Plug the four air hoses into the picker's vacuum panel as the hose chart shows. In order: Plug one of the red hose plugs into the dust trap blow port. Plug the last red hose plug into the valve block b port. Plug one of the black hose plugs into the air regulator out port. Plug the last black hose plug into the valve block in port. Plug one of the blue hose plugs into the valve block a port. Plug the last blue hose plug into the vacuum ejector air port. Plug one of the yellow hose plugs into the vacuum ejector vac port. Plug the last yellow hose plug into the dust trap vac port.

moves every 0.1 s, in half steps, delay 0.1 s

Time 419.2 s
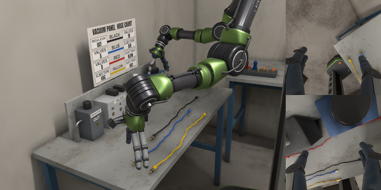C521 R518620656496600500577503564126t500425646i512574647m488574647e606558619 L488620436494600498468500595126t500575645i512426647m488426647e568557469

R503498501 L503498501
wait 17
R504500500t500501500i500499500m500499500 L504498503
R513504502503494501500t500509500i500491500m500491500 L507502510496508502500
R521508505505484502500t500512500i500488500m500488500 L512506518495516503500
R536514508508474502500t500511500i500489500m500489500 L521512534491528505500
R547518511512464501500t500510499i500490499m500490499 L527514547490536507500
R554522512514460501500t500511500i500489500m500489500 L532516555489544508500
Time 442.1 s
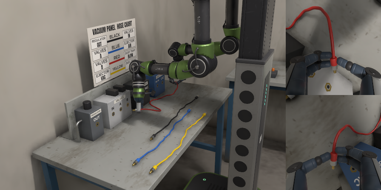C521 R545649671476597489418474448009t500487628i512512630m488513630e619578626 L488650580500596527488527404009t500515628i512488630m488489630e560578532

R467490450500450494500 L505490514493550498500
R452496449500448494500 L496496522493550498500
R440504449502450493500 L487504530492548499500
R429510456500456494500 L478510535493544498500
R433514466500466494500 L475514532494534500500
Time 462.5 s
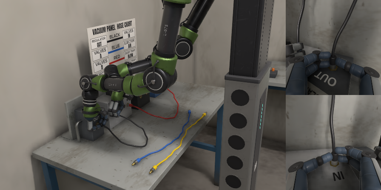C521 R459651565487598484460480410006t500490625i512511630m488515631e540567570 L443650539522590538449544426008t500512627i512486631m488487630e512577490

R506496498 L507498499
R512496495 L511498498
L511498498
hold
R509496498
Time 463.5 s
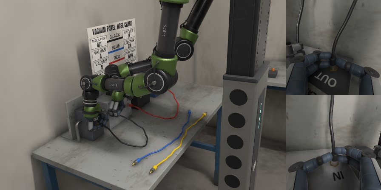C521 R460650565486598484459480411006t500490626i512511630m488514631e543568569 L443650539523590537448544427008t500512627i512487630m488487630e514577489

R506494500t500487504i500511501m500508499 L504494499t500511503i500491500m500491500
R510478502t500487504i500511501m500509500 L501480492t500512503i500490501m500490501
R515460505498502501500i500507501 L497462479500498500500i500494501m500494501
R530448503497512503500t500497500i500503500m500503500 L499450453500488500500t500503500
R548446501497524505500 L505448429502474499500
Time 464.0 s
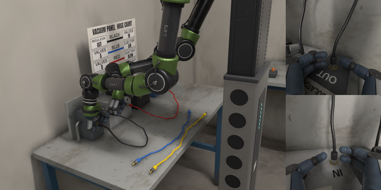C521 R461646565486598484459479411030t500475630i512523631m488523630e547570570 L443646537523590538449544426030t500525630i512477631m488477631e516578488

R564454497495536507500t500501500m500499500 L515456410502462499500t500499500
R571464494495542507500t500496500i500505500m500504500 L520464404502454499500t500504500i500495500m500495500
R574478491494546508500m500505500 L521476402502452499500
R573488492494546508500t500496500 L521486402502450499500t500504500
R571500494494548508500 L521500405502450499500
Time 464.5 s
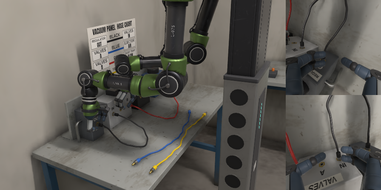C521 R475639564475596486436473428038t500472629i512527631m488527630e563576572 L445639517510589545475546415038t500528629i512473631m488473631e527578482

R569508493494548508500 L519508406500450500500
R569516493494548508500 L521514408500450500500
R567518492494546508500 L521516408500450500500
R567520492494546508500 L521518408502450499500
R567520492494546508500 L521520408502450499500
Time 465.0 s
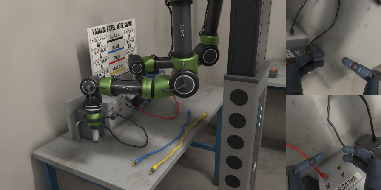C521 R487641562467594492419467451039t500472629i512528631m488528630e578578574 L448641499496588547503547412039t500529629i512472631m488472631e537578481

R567520492494548508500 L521520408500450500500
R567520492494548508500 L521520408500450500500
R567520492494548508500 L521518408500450500500
R567520492494548508500 L519518409500450500500
R567520492494546508500 L521518408502450499500
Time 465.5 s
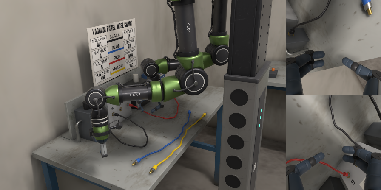C521 R500645561460592501410461482040t500471629i512528631m488528630e592578577 L451645480480588544534548419039t500529629i512472631m488472631e541577485

R567520492492546509500 L519518409502450499500
R569522491494546511500 L519520406502450499500
R572526491494548511500 L518522405500450500500
R582532490494548508500 L521532397500450500500
R587538491494546508500 L522540391499452498500
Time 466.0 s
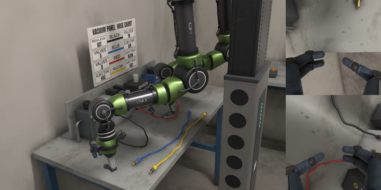C521 R515651559455588513413454517040t500471629i512528631m488528630e605576583 L455650458465587535563549440039t500529629i512472631m488472631e539577488

R584540490495540507500 L520544401499460498500
R573536492495530507500 L516540417499470498500
R547524496495518504500 L511526448499482498500
R526512499
R508504501 L503504492
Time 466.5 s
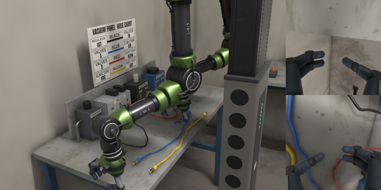C521 R528657557455587520420451535040t500471629i512528631m488528630e613573589 L457657443459587527574549453039t500529629i512472631m488472631e533578487

hold
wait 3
R502500499
R500500497
hold
hold
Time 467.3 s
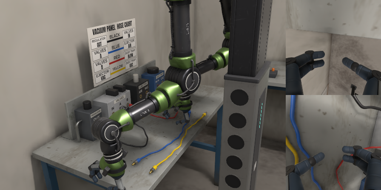C521 R528657557455587520420451536040t500471629i512528631m488528630e613573589 L457657443459587526574548454039t500529629i512472631m488472631e533578487

hold
B500499500
B500492500
B499480500
B498466500
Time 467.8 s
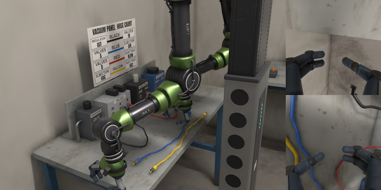C521 R530657559456587520420451536040t500471629i512528631m488528630e615573593 L459658445460587527574548454039t500529629i512472631m488472631e535578490

B497455501
B497446501
B496440501
B496438501
B496441501
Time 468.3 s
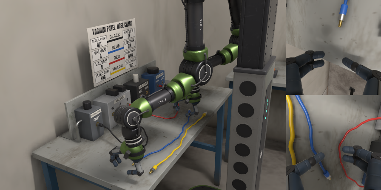C521 R547657584455587519420451536040t500471629i512528631m488528630e632573616 L477657469459587526574548454039t500529629i512472631m488472631e552578513

B497448500
B497457500
B498469500
B499482500
hold
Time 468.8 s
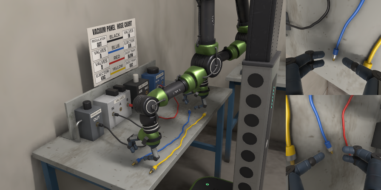C521 R560657601455587519420451536040t500471629i512528631m488528630e643573633 L489657486459587526574548454039t500529629i512472631m488472631e564578530

R496500493502502499500
hold
hold
R504500505
L504496505
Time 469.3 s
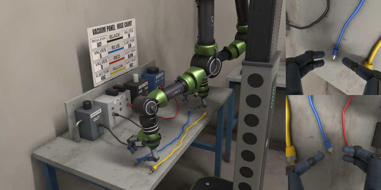C521 R559657600456587520420451536040t500471629i512528631m488528630e643573633 L488657485459587526574548454039t500529629i512472631m488472631e564578530

hold
hold
hold
R500500497498496494500t500503500i500497500m500497500 L499502498497502497500t500497500i500504500m500504500
R499502496497492487500t500505500i500495500m500495500 L498504501492502491500t500498499i500501499m500502499
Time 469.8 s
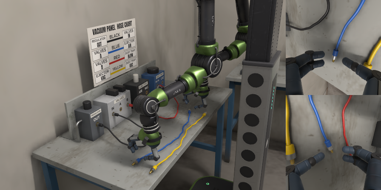C521 R559657600456588520420452536039t500472629i512528631m488528630e643573633 L488657485460588526574548454038t500528629i512473631m488473631e564578530

R496506495495488478500 L498506504488504484500t500495499i500504499m500504499
R495508494494484471500t500501500i500499500m500499500 L497508505483506477500t500499500i500501500m500501500
R495510494491480465500t500504498i500497499m500497499 L494510505481508472500t500497499i500503499m500503499
R495512491490478464500t500502500i500499500m500499500 L492512507480510470500t500499501i500502501m500502501
R493512492490478464500t500505498i500496499m500497499 L492514507478510469500t500498500i500502500m500502500
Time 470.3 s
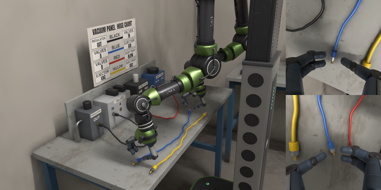C521 R558660598475596509407473527028t500478629i512523630m488523630e636576626 L488660486477596516579528445030t500524629i512477630m488477630e561578527

R494512490490478464500t500499501i500500501m500500501 L492514507480510470500t500499501
R493510492491478462500 L495514507480510470500
R495512491490480464500 L495514507479508473500
R498520494492484472500 L497520505482506476500
R499530496496490483500t500504500i500495500m500496500 L498528504487504482500t500496500i500504500m500504500
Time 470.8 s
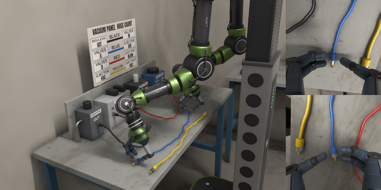C521 R557663596497600500401497514029t500477629i512522631m488523631e622578620 L487664487497600502578504438028t500523629i512477630m488478630e553578523

R500534497t500505500m500495500 L500530503t500495500i500505500m500505500
R502532499i500494500m500495500 L503526500t500495500
R503522500t500505500i500495500m500495500 L503516500t500495500i500505500m500505500
R504510502500500500500t500505500i500495500m500495500 Lt500496500i500505500m500505500
Ri500494500m500495500 Lt500496501i500505500m500505500
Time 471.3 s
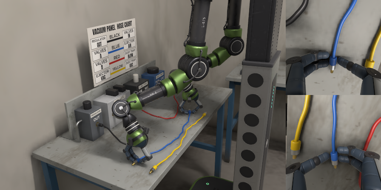C521 R558667596500600500401500513015t500484628i512515631m488516631e617578619 L487667487500600500578500437015t500516628i512484630m488484630e548578522

R498506501t500503502i500495500m500495500 Lt500497501i500505500m500505500
Rt500499501i500499500m500499500 Lt500502501i500505500m500499500
Rt500503499i500497498m500497498 Lt500499500i500501499m500502499
Rt500506497i500495497m500494497 Lt500496498i500503498m500504498
Rt500508496i500493496m500493496 Lt500493496i500504497m500506497
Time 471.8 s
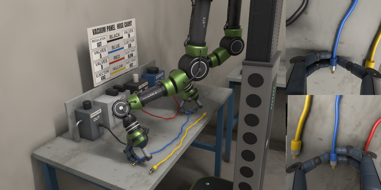C521 R558667596500600500401500513010t500486628i512512630m488514630e617578619 L487667487500600500578500437011t500515628i512487630m488486630e548578522

Ri500494497m500494497 L501506502t500493497i500504498
R500502500 L501504502i500504498
hold
R500500500 L501502502
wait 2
R498486501500498503500 L501484504503504503500
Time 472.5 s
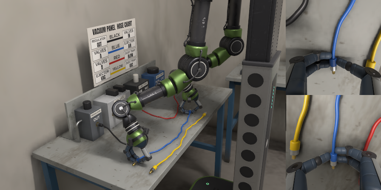C521 R557667596500600500401500513009t500487627i512511630m488513630e617578619 L486667487500600500578500437009t500514627i512488629m488487629e548578522

R496472501501496507500 L502466511507508508500
R489462502500490516500 L501450526513516515500t500496499i500503499m500504499
R485462505501486526500t500504499i500496499m500496499 L503444540521522521500t500497499
R480466507502482533500 L505444549526528527500
R478466508502480536500i500496498 L504446554528530529500
